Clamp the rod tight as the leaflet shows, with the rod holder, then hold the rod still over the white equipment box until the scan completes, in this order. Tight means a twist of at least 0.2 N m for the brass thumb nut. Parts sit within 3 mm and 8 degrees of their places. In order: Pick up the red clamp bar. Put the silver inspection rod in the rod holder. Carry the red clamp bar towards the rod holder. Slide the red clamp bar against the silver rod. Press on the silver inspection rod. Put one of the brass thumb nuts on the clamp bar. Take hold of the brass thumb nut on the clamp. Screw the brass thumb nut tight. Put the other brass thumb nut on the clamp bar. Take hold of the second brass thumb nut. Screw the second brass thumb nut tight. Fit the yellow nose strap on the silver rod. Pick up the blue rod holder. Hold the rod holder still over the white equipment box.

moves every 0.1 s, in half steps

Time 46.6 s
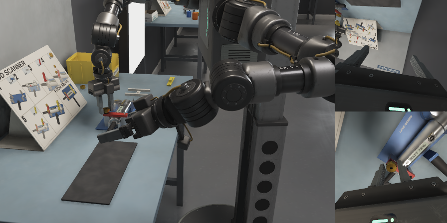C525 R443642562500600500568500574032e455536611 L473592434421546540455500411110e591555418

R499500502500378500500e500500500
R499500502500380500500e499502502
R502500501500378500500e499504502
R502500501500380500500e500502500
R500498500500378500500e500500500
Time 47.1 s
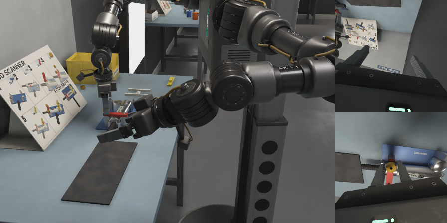C525 R443642563500600500470500595032e455536611 L473592434421546540455500411110e591555418

R500498500500378500500e500498500
R500500500500378500500e501498498
R500500500500378500500e500500500
R500498500500380500500e499502502
R499498502500378500500e499500502
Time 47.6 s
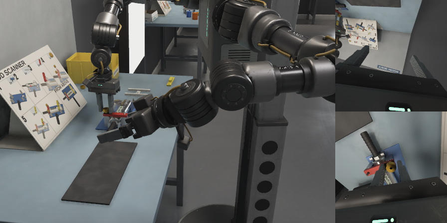C525 R443642563500600500402500521032e455536611 L473592434421546541455500411110e591555418

R499500502500380500500e500500500
R500500500500378500500e499502502
R501500498500378500500e501498498
R500500500500378500500e501498498
R500500500500380500500e504488493
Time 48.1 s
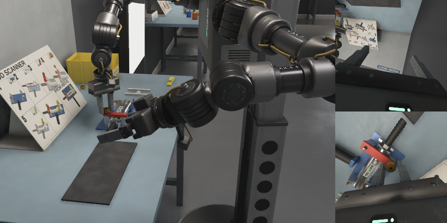C525 R442642562500600500434500425032e455536611 L473592434421546540455500411110e591555418

R500500500500404500468
R500500500501448498500
hold
hold
R498498499500526500500
